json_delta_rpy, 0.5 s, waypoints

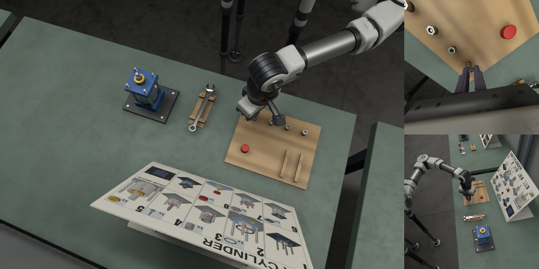R 643 98 42, 0 0 -100, 87 -49 0, 12. Base. Camera 970 97 747, -29 -16 -94, -35 94 -5

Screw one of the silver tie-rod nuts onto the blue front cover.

{"arm": {"position": {"x": 43.7, "y": -181.3, "z": 85.0}, "rotation": {"roll": 0.2, "pitch": 0.1, "yaw": 14.9}, "grip": 0.00}}
